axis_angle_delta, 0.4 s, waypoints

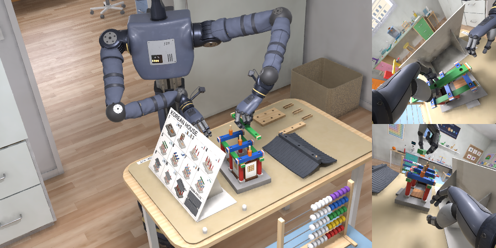R 328 171 119, 26 40 -88, 92 17 35, 31, tips 15 24 124, 24 70 126, 6 70 126, -10 40 66, -21 39 60. L 479 327 253, 0 1 -100, -40 92 1, 13, tips 14 -33 124, 24 -61 125, 7 -62 125, -11 -43 56, -22 -42 51. Base. Camera 1990 133 1263, -84 -3 -55, 3 100 -9

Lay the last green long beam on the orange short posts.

right position: 0.0 0.0 0.0; gripper: 3.2; thumb: 0.0 0.0 0.0; index: 0.0 0.0 0.0; middle: 0.0 0.0 0.0; ring: 0.0 0.0 0.0; little: 0.0 0.0 0.0
left position: 1.0 -2.3 -2.6; rotation: -0.17 0.00 -0.99 3.2; gripper: 0.0; thumb: 0.2 -1.2 -0.3; index: -0.1 0.5 -0.2; middle: -0.1 0.6 -0.2; ring: 0.0 0.1 0.0; little: 0.1 0.1 0.1
base: 0.0 0.0 0.0
